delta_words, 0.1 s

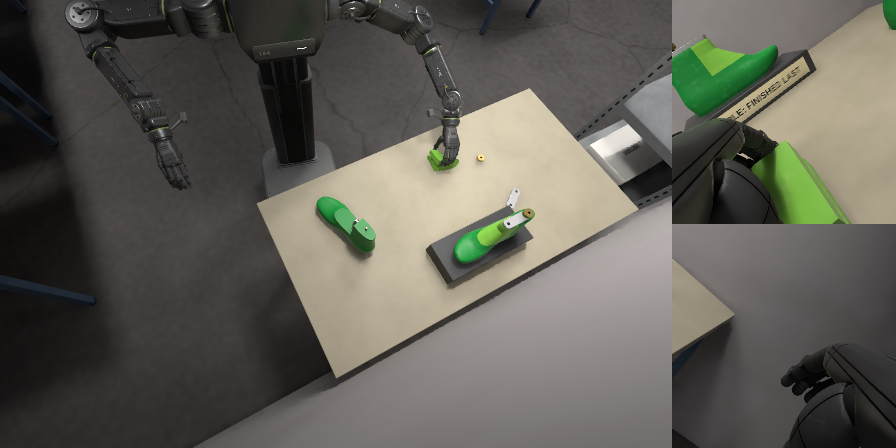R -423 868 489, 14 94 -31, 39 -34 -85, 73, tips 12 -4 105, 17 81 106, 3 82 105, -11 82 102, -23 82 89. L 431 1060 702, -17 95 -26, -22 22 95, 69, tips 13 0 105, 18 -81 105, 3 -81 106, -10 -79 102, -23 -80 90. Base. Camera 1099, 3 93 37, 100 -3 0

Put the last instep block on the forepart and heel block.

R right 0 tipaway 0 close 1t500500500i500500500m500500501r500500500l500500500 L right 0 close 17t500473499i499513501m500505500r500502500l500501501 B500500500
